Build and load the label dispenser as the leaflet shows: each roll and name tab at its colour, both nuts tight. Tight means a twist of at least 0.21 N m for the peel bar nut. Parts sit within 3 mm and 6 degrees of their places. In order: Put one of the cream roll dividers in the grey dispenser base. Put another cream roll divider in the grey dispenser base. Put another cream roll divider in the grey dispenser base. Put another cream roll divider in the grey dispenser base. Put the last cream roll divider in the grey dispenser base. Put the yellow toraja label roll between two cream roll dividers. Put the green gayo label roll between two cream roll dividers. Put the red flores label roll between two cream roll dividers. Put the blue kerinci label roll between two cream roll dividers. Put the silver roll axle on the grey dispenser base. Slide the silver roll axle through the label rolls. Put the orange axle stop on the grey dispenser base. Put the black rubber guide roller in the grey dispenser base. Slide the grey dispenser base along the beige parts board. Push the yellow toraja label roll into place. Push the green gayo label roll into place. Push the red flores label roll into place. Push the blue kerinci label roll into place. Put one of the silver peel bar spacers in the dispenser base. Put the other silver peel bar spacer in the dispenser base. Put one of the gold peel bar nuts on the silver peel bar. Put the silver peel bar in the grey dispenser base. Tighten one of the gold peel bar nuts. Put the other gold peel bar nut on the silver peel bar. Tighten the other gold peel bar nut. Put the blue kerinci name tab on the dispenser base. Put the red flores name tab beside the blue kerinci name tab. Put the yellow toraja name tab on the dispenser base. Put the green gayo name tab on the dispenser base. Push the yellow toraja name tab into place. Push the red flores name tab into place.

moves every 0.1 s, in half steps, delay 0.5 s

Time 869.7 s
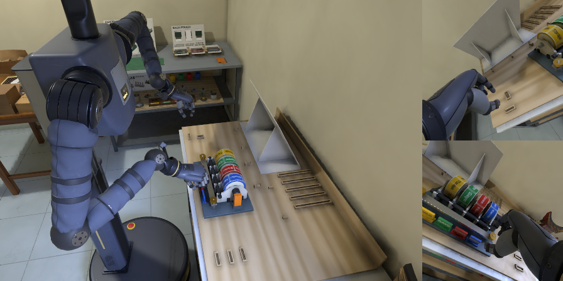C538 R489692423522598504596478517018t515524625i515569626m506543574r490540566l479539560e407655351 L471680529509600502402509482010t515470624i515436626m506456575r491460566l478461560e414586582

R500500500
hold
hold
R503498490t500493500i500507500 Lt500508500i500492500
R503496481t500485500i500516500 Lt500516500i500484500
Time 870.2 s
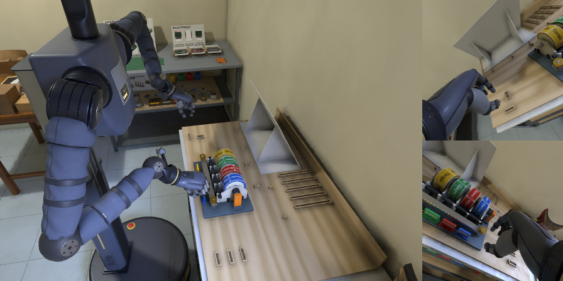C538 R489691414522598504596478517018t515524625i515569626m506543574r490540566l479539560e407650342 L471680529509600502402509482010t515470624i515436626m506456575r491460566l478461560e414586582

R505492470t500478500i500523500 Lt500523500i500477500
R505490459t500474499i500525499 Lt500526500i500474500
R509486442t500478498i500520498 Lt500526499i500475499
R512484430i500512498 Lt500519498i500482498
R515482420e510430429
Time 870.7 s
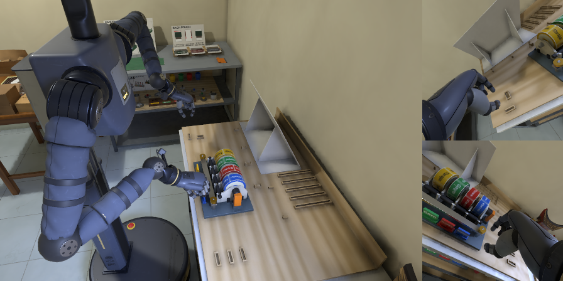C538 R489690413522598503596478516023t515520625i515573626m506543574r490540566l479539560e407650342 L471680529509600502402509482015t515474625i515432626m506456575r491460566l478461560e414586582

R515482416
R513480417
R511480422
R511482431
R509486442e511430463
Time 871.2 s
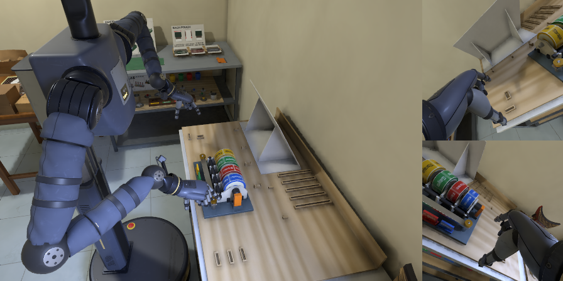C538 R492687398522598504596478516070t515489623i515605624m506543574r490540566l479539560e408640330 L471680529509600502402509482070t515510624i515395624m506456575r491460566l478461560e414586582

R508488456
R508490467
R506492482
R502496495
hold
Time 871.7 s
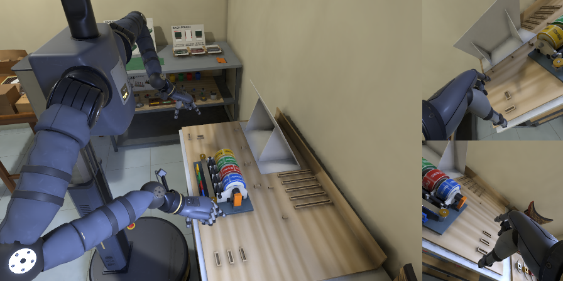C538 R495682378522598504596478517071t514488623i515604624m506543574r490540566l479539560e410619314 L471680529509600502402509482071t515512623i515396624m506456575r491460566l478461560e414586582

hold
hold
hold
hold
hold
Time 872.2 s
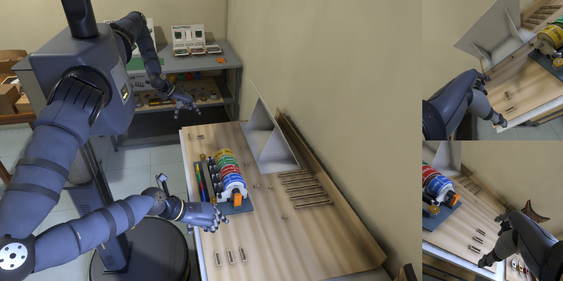C538 R496680372522598504596478516071t514488623i515604624m506543574r490540566l479539560e412609310 L471680529509600502402509482071t515512623i515396624m506456575r491460566l478461560e414586582

hold
hold
hold
hold
hold
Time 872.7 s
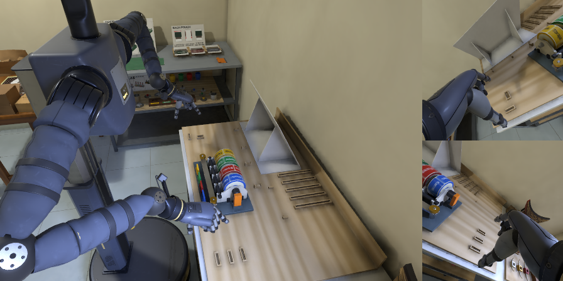C538 R496680372522598504596478516071t514488623i515604624m506543574r490540566l479539560e412609310 L471680529509600502402509482071t515512623i515396624m506456575r491460566l478461560e414586582

hold
